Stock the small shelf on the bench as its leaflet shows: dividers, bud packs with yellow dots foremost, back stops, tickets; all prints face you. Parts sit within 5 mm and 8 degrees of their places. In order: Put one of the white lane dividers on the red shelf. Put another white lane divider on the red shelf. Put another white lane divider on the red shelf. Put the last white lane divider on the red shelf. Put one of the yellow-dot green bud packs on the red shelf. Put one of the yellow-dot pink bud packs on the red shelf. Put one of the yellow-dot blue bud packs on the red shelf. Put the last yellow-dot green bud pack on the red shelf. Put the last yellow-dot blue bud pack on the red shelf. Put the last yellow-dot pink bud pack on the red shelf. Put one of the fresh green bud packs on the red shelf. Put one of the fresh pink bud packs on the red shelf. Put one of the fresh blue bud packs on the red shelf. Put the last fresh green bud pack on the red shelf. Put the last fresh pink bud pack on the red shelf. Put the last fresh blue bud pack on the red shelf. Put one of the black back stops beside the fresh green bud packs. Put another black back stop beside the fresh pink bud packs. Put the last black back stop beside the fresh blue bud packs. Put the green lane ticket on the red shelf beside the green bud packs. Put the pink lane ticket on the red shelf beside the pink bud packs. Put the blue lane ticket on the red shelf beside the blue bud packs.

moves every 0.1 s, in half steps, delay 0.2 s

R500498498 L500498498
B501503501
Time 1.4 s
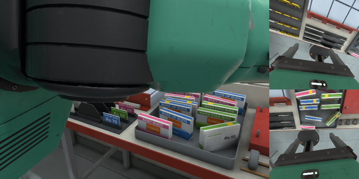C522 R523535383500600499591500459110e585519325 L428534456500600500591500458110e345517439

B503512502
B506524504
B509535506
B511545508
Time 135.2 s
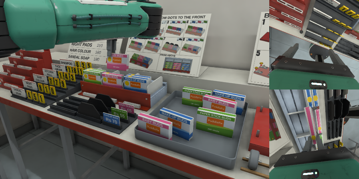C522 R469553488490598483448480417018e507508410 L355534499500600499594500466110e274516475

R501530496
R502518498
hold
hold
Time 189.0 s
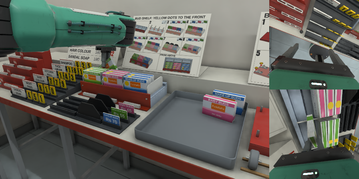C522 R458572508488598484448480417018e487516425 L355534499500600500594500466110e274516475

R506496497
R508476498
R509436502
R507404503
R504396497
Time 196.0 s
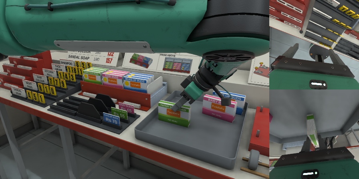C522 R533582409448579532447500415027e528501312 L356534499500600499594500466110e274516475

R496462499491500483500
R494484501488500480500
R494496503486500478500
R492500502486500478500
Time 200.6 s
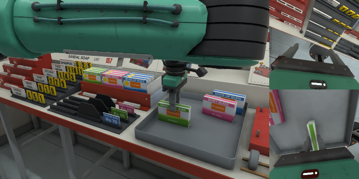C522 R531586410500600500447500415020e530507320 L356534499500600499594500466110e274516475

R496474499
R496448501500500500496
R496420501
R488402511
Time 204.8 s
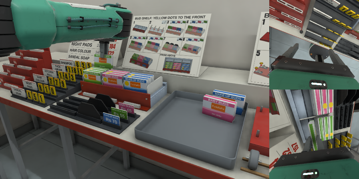C522 R457559510490598483448480417018e485509428 L355534499500600499594500466110e273516474

hold
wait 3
R501500494500500502500
R500504492
R501514494
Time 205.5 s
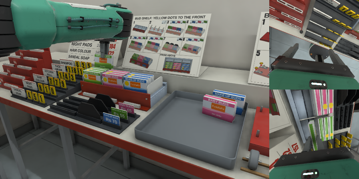C522 R458559510490598483448480417018e485510428 L355534499500600499594500466110e273516474

R501522496
R499536496
R499544494
R499542494
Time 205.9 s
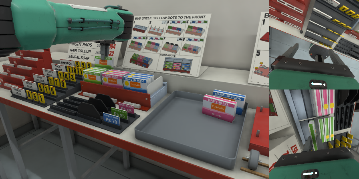C522 R458563509489598483448480417018e485512427 L355534499500600499594500466110e273516474

R497532494
R497524494
R497516494
R499510496
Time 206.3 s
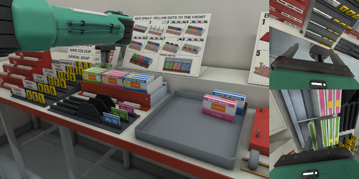C522 R457572509489598483448480417018e485516427 L355534499500600499594500466110e273516474

R499506496
R499502496
R499500496
hold
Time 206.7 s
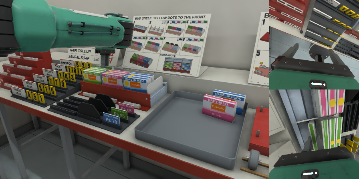C522 R457574508489598483448480417018e485517426 L355534499500600499594500466110e273516474

hold
R502498498500500500514
R502498498500500500509
hold
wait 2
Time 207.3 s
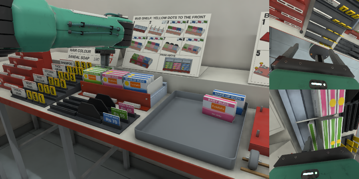C522 R457574508489598483448480417018e485517426 L355534499500600499594500466110e273516474

hold
R499496496
R502484498
R504470501
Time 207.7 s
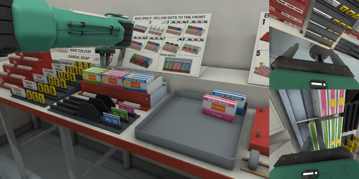C522 R457574508489598483448480417027e485517426 L355534499500600499594500466110e273516474

R511464496
R522468486
R543480471
R560492462
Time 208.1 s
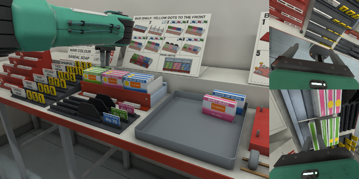C522 R458569508489598483448480417027e487514426 L355534499500600499594500466110e273516474

R565498459
R558498462
R539498472
R523502481
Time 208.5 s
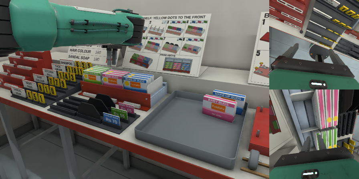C522 R470567501489598483448480417027e498514418 L355534499500600499594500466110e273516474

R510516490
R505532495
R502546498
R500550498
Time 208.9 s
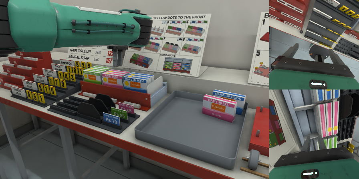C522 R475570498489598483448480417027e500516415 L355534499500600499594500466110e273516474

R500546498502500500500
R500534498
R496516501
R492504502
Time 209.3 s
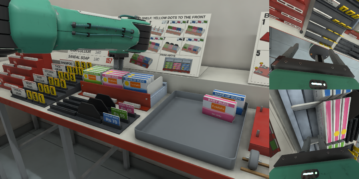C522 R475580498489598483448480417027e499521415 L355534499500600499594500466110e273516474

R491498504
R490498502
R492498502
R496498501
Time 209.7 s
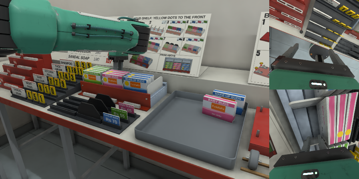C522 R474582499489598483448480417027e498521416 L355534499500600499594500466110e273516474

hold
R500496498
R503490495
R507478493
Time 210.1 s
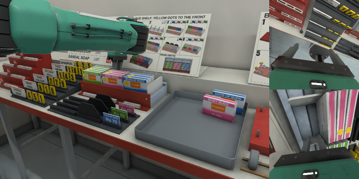C522 R473582500489598483448480417027e497521417 L355534499500600499594500466110e273516474

R507456493
R505440493
R501454496
hold
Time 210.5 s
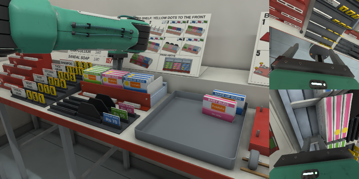C522 R474575499489598483448480417027e499517416 L355534499500600499594500466110e273516474

R500498498
hold
R501496496500500500511
R506486491
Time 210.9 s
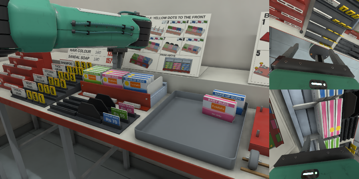C522 R474572499489598483448480417027e499516416 L355534499500600499594500466110e273516474

R515476485500502500500
R537480468502504500500
R557490450504504497500
R577498434504504497500
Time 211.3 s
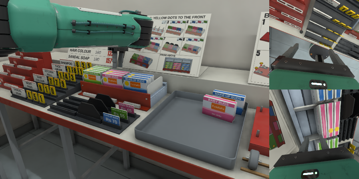C522 R476569497489598483447480417038e503515412 L355534499500600499594500466110e273516474

R584498429504504497500
R585500426504504497500
R585500426504504497500
R585498426504506497500
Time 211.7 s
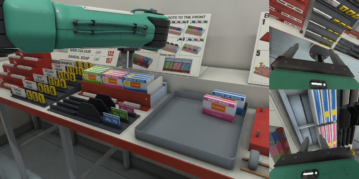C522 R493568484491599487444484418038e516515396 L355534499500600499594500466110e273516474

R585498426504506497500
R586498428504506497500
R586498428504506497500
R584498429504504497500
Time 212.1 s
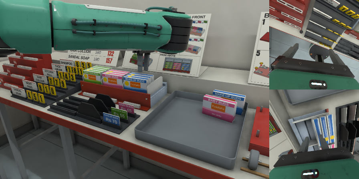C522 R511568468492599490441487420038e525514378 L355534499500600499594500466110e273516474

R584498429504504497500
R583498427503506495500
R585498426503506495500
R585498426504504497500
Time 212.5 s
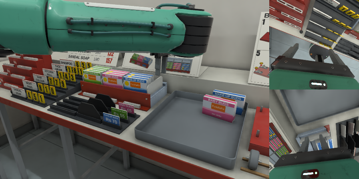C522 R530568453494600493438491422038e530512361 L356534499500600499594500466110e274516474

R584498429504504497500
R584496429503506495500
R584498429503506495500
R582498429504506497500
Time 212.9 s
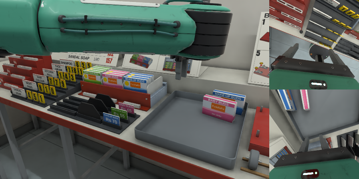C522 R548569438496600496435494424038e532510346 L356534499500600499594500466110e274516474

R580498431504504497500
R571496437503504495500
R561498447503504495500
R541502461
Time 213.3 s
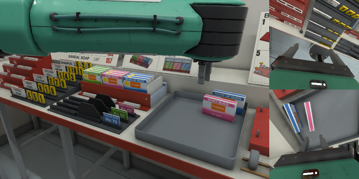C522 R566569424498600498432498427038e532508336 L356534499500600500594500466110e274516475

R524512477502502498500
R510534490
R501552496
R498548500
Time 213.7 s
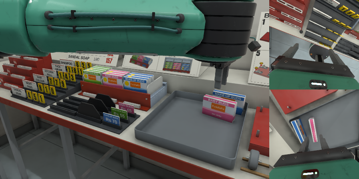C522 R574571417500600500430500428038e532508333 L356534499500600500594500466110e274516475

R498528498
R498510498
hold
hold
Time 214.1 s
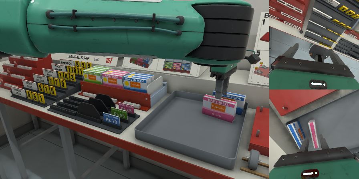C522 R574580417500600500431500428038e532510334 L356534499500600499594500466110e274516475

hold
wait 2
R496496499
R494496501
hold
